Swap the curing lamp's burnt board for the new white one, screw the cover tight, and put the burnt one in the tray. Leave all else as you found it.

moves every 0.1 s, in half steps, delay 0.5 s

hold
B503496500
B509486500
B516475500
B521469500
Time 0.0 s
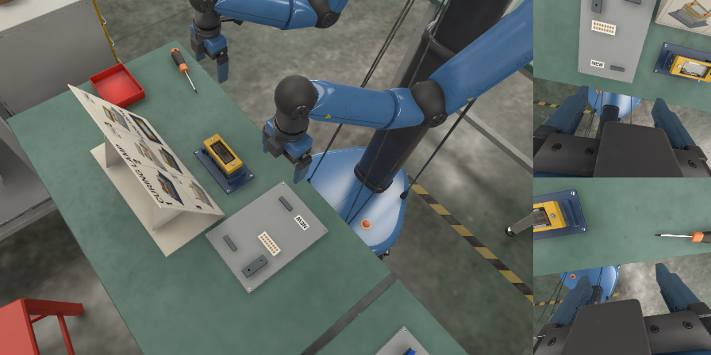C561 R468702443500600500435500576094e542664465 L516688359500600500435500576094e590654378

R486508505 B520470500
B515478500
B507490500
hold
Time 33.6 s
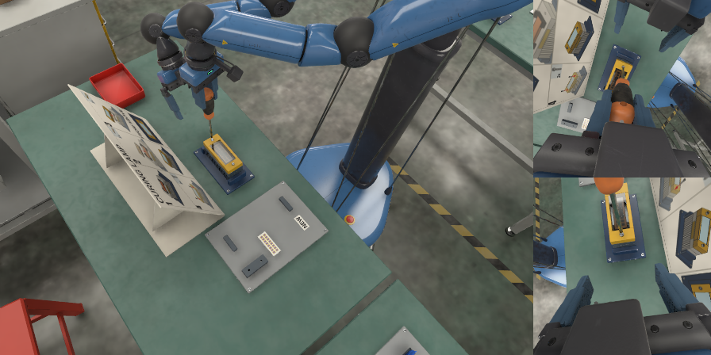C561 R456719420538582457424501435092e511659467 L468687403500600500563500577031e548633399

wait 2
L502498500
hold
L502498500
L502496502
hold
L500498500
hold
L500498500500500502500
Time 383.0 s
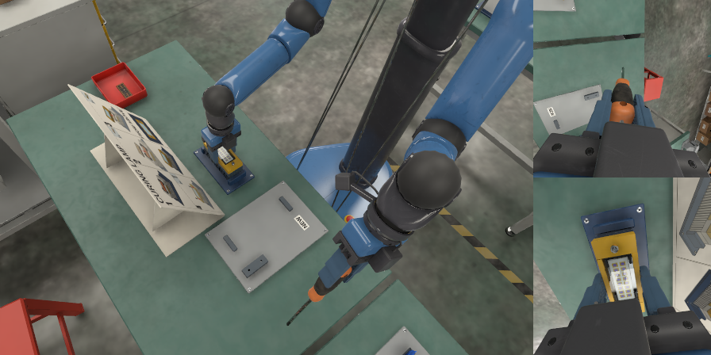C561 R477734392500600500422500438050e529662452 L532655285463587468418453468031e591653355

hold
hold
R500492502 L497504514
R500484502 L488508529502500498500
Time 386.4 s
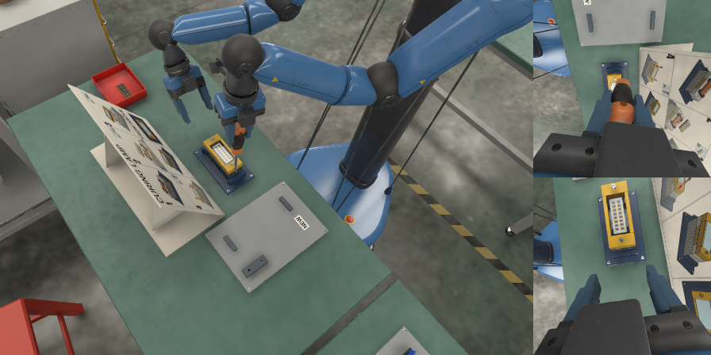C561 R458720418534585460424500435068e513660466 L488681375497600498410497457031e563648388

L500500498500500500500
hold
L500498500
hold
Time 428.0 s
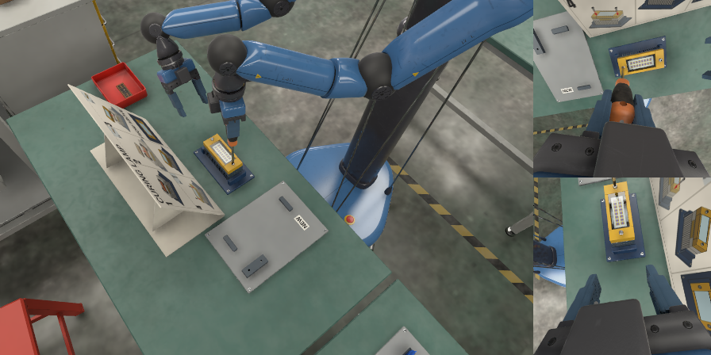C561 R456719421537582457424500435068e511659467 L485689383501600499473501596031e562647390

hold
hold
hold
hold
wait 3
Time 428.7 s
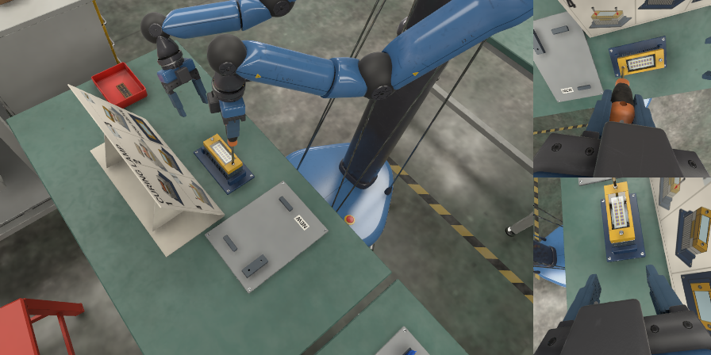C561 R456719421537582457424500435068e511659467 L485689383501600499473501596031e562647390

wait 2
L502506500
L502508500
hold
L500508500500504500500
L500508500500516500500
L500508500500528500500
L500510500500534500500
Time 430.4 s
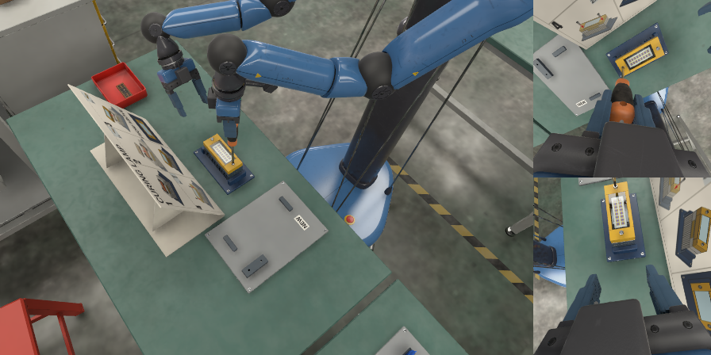C561 R456719421537582457424500435068e511659467 L485689383500600499510501599031e562647390

L498508500500534498500
L500508500500534500500
L500508500500536500500
L502508500500536500500
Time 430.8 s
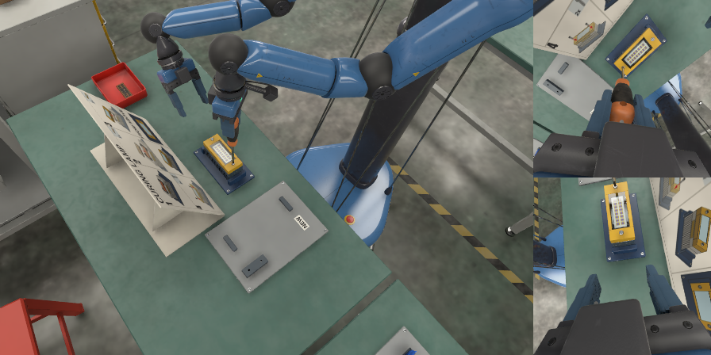C561 R456719421537582457424500435068e511659467 L485689383499600499536501593031e563648390

L502508500500536500500
L502508500500534500500
L502508498502534500500
L502508498502536500500
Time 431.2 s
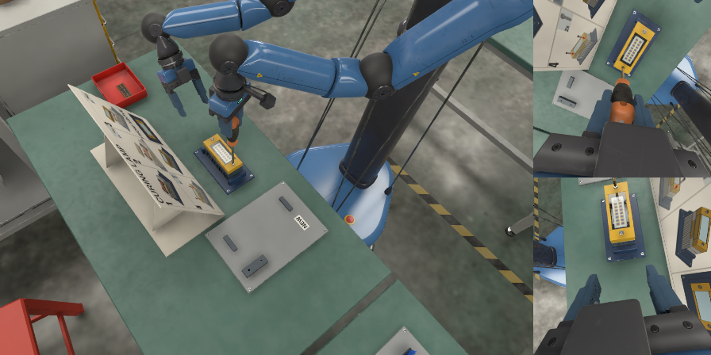C561 R456719421537582457424500435068e511659467 L485689383500600499559501581031e563648390

L502508500500536500500
L498508500500534498500
L498508500500534498500
L502508500500536500500
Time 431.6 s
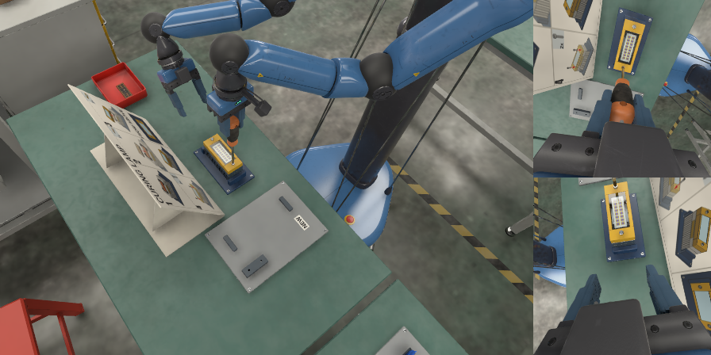C561 R456719421537582457424500435068e511659467 L485689383499600499578502563031e563648390

L500508500500536500500
L502508500500534500500
L502508500500534500500
L502508500500536500500
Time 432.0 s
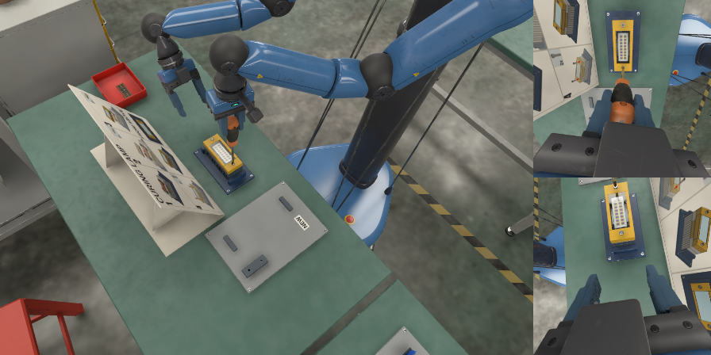C561 R456719421537582457424500435068e511659467 L485689383499600499592501540031e563648390

L502510500500536500500
L502508500500536500500
L502508500500536500500
L498508500500534498500
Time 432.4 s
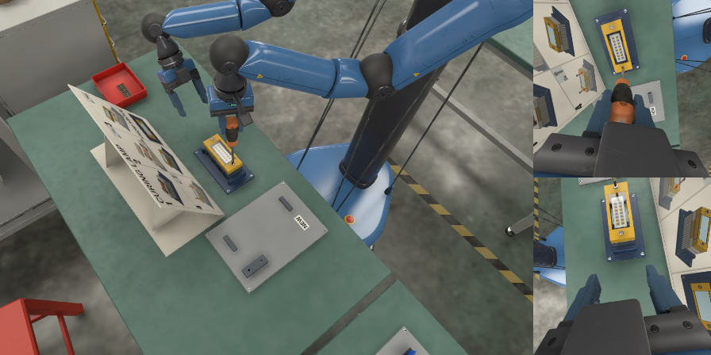C561 R456719421537582457424500435068e511659467 L485689383499600499599501515031e563648390

L498508500500534498500
L502510500500536500500
L502508502500536500500
L502508500500534500500
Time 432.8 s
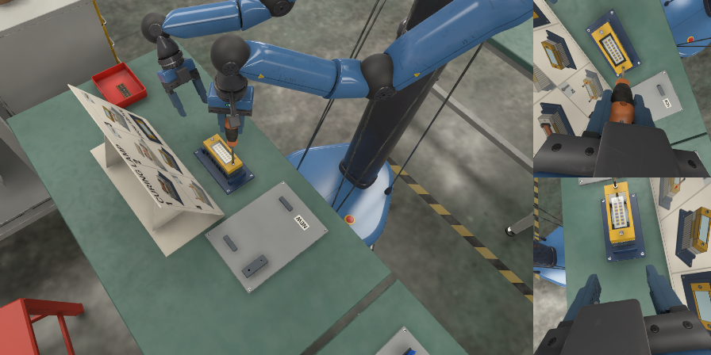C561 R456719421537582457424500435068e511659467 L485689383498600500599502488031e563648390

L502508498502534500500
L502508498502536500500
L502508500500536500500
L502508500500534500500
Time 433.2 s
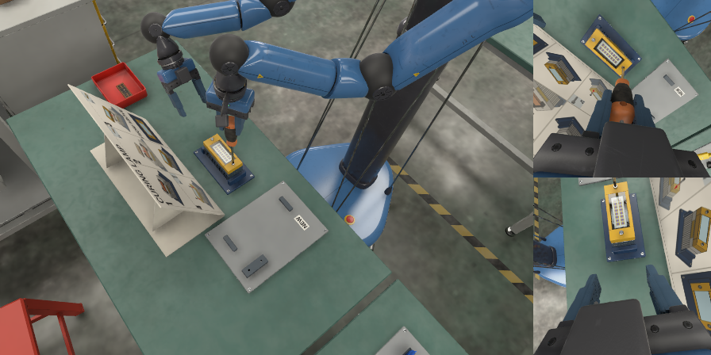C561 R456719421537582457424500435068e511659467 L485689383499600499593501462031e563648390

L498506500500532498500
L498500500
L502498500500500500500
L502498502500492500500
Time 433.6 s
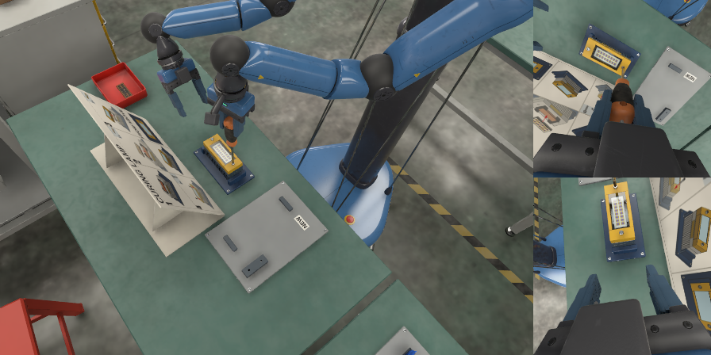C561 R456719421537582457424500435068e511659467 L485689383498600500579501439031e563648390

L502496502500492500500
hold
L502494500
L500494500
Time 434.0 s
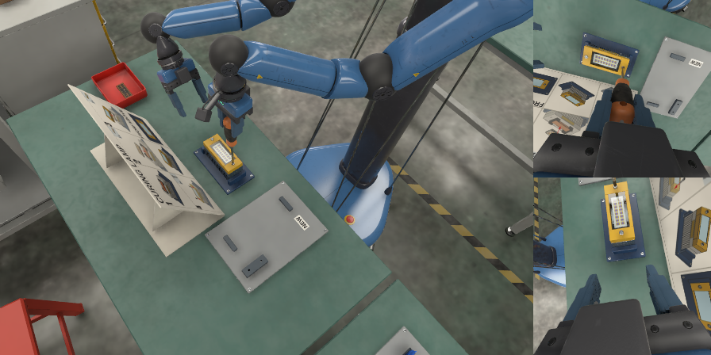C561 R456719421537582457424500435068e511659467 L485689383499600500571501430031e563648390

L498494500
hold
hold
hold
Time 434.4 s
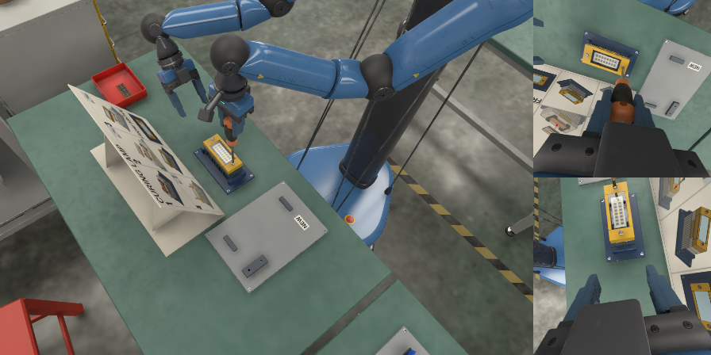C561 R456719421537582457424500435068e511659467 L485688383499600500574501432031e563648390

hold
hold
hold
hold
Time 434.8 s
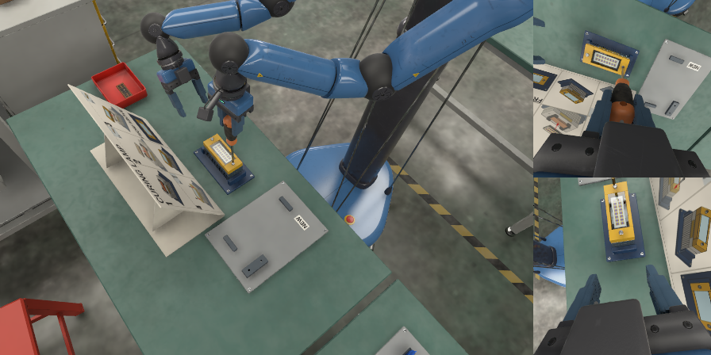C561 R456719421537582457424500435068e511659467 L485688383499600500574501432031e563648390

L500498500500480500500
L500498500500444500500
L500498500500418500500
L502500500500412500500
L502500500500412500500
L500498500500412500500
L500498500500412500500
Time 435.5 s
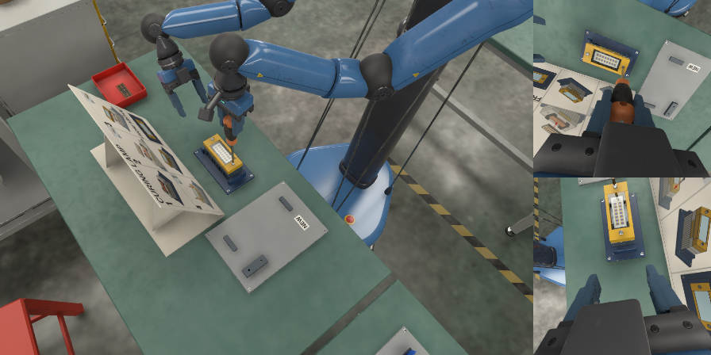C561 R456719421537582457424500435068e511659467 L485687383499600500581501442031e563648390

L502500500500410500500
L502500500500410500500
L500498500500412500500
L500498502500412500500
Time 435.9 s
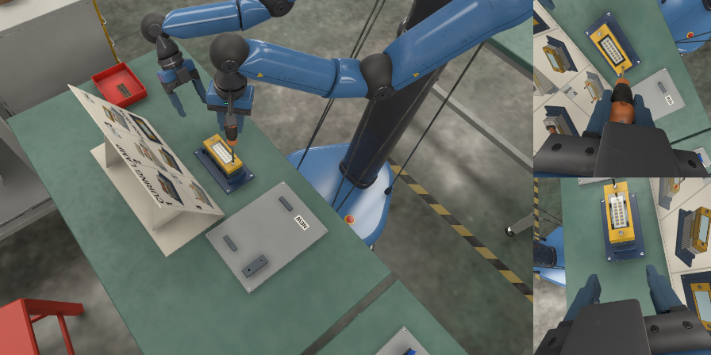C561 R456719421537582457424500435068e511659467 L485688383499600500600501505031e563648390

L500498502500412500500
L500498500500412500500
L500498500500410500500
L500500500500410500500
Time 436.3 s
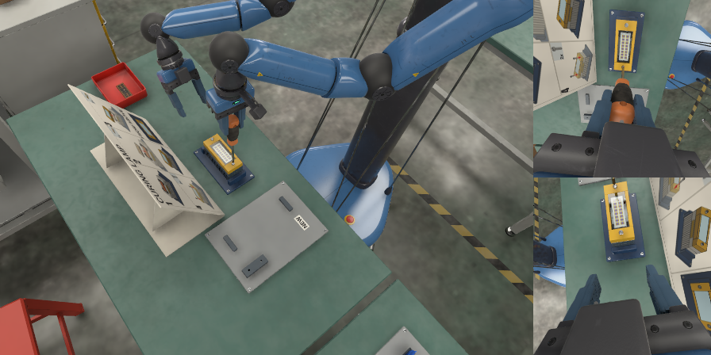C561 R456719421537582457424500435068e511659467 L485688383499600499574501567031e563648390

L500500500500412500500
L504498500500412502500
L504498500500410502500
L502500500500410500500
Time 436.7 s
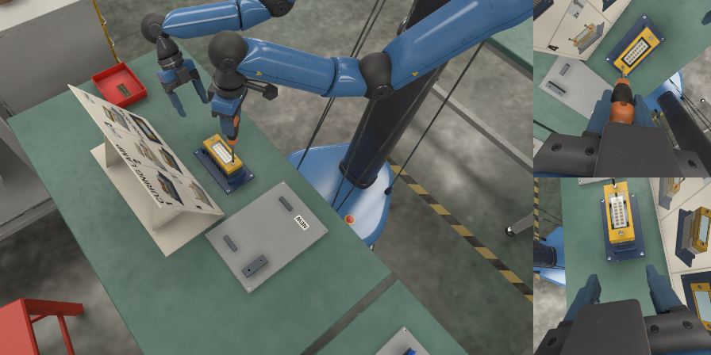C561 R456719421537582457424500435068e511659467 L485687383500600499516501599031e562647390

L502500498502412500500
L500500500500412500500
L500500500500412500500
L498498502500412500500
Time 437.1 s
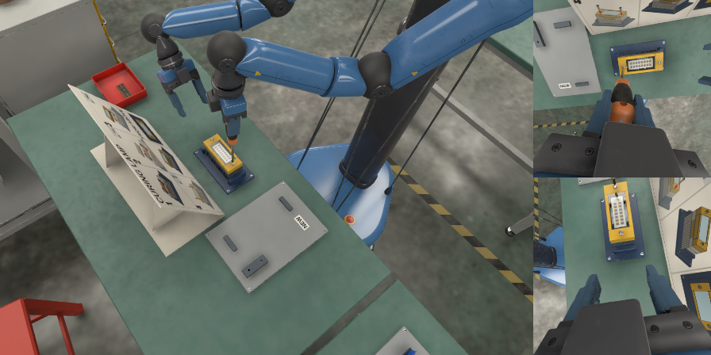C561 R456719421537582457424500435068e511659467 L485687383500600499450501586031e563648390

L500498502500410500500
L500498500500410500500
L500500500500412500500
L504498500500412502500
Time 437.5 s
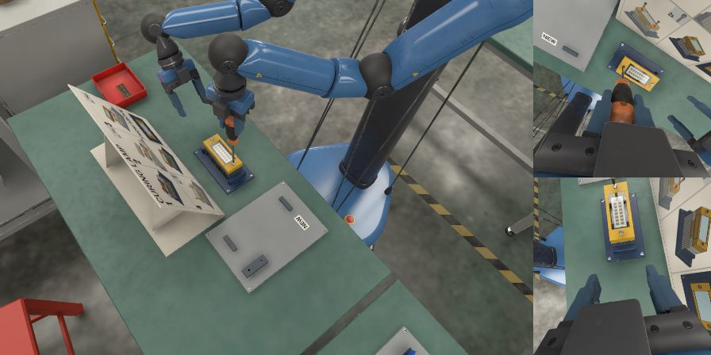C561 R456719421537582457424500435068e511659467 L485688383501600500406501535031e562647390

L504498500500410502500
L500500502500432500500
L500498502500468500500
L500498500500492500500
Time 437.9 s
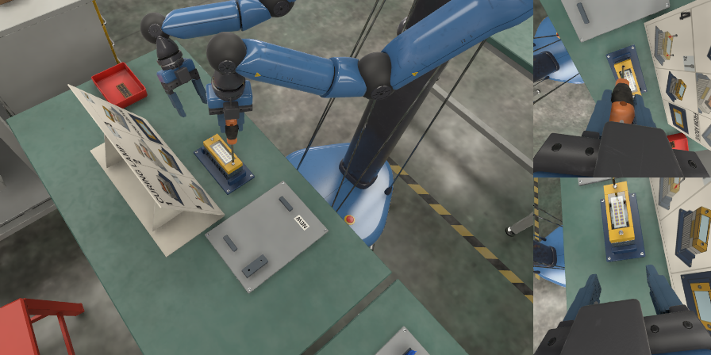C561 R456719421537582457424500435068e511659467 L485688383501600500405501468031e562647390

hold
hold
hold
hold
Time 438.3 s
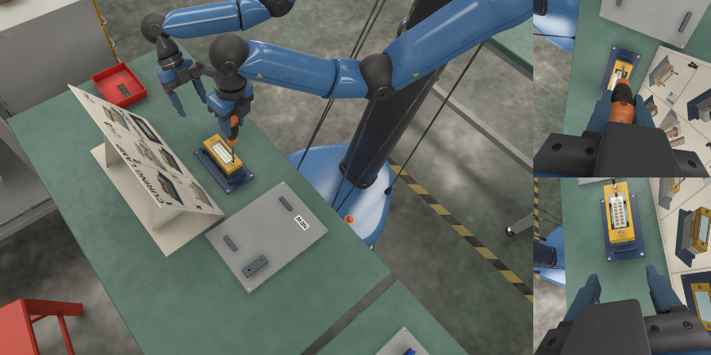C561 R456719421537582457424500435068e511659467 L485688383500600501437501423031e563648390

L500498500
hold
hold
hold
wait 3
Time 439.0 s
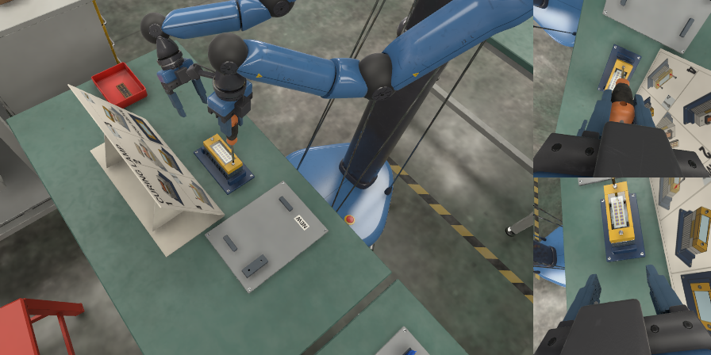C561 R456719421537582457424500435068e511659467 L485687383500600501437501422031e562647390

hold
hold
L500500500
L500502500
L500504500
L500506500
L500506500
L502504500
L502504500
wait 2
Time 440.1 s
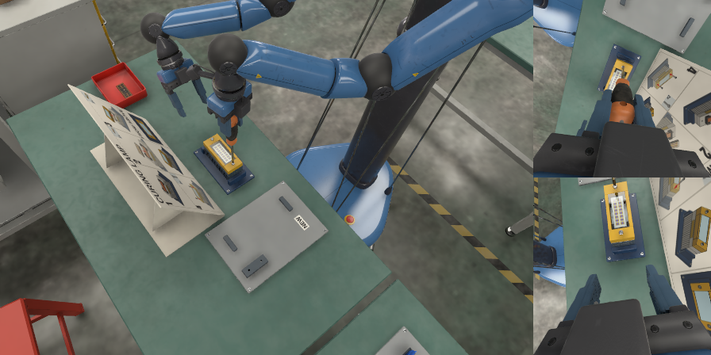C561 R456719421537582457424500435068e511659467 L485688383500600501437501422031e562647390

L500506500
hold
L500504500
hold
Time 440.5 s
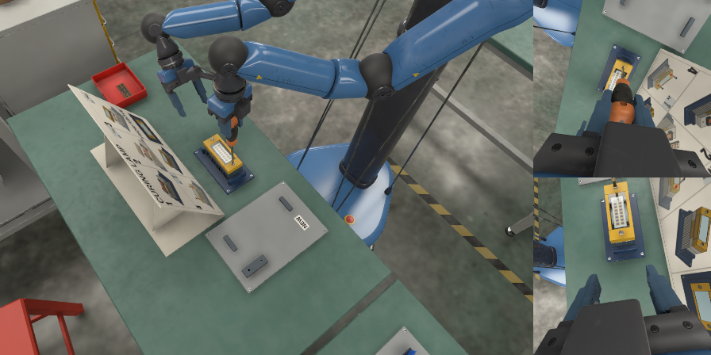C561 R456719421537582457424500435068e511659467 L485689383500600501437501422031e563648390

L502506500
L502508500
hold
L502508500500512500500
L502508500500536500500
L498510500500552498500
L498510500500556498500
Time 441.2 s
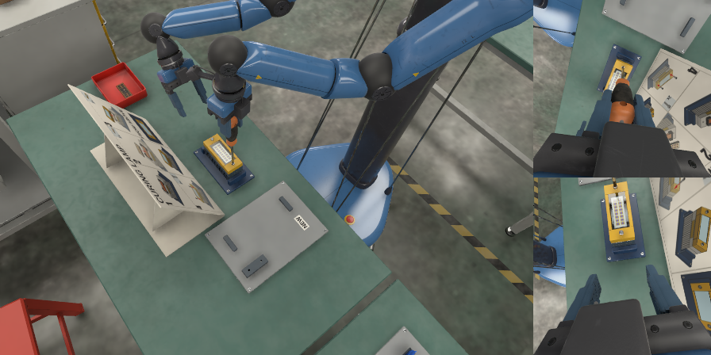C561 R456719421537582457424500435068e511659467 L485689383500600501437501422031e563648390

L502508500500558500500
L502508500500558500500
L502510500500558500500
L502510500500558500500
